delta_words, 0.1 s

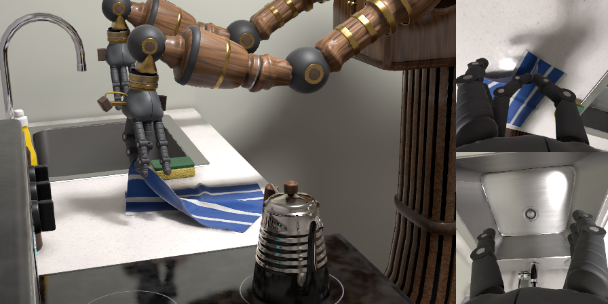R -287 439 1947, 0 100 0, 26 0 -96, 126, tips 0 -75 145, 23 74 147, 0 74 147, -23 74 147. L -199 461 1471, -14 99 -7, -55 -2 83, 0, tips 0 10 145, 23 -78 145, 0 -7 148, -23 -87 141. Camera 570, -1 29 96, 100 3 0

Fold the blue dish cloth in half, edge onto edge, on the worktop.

R right 0 L left 8 down 25 away 25 ccw 8 tipright 2t500493497i500495498m500511495r500495497
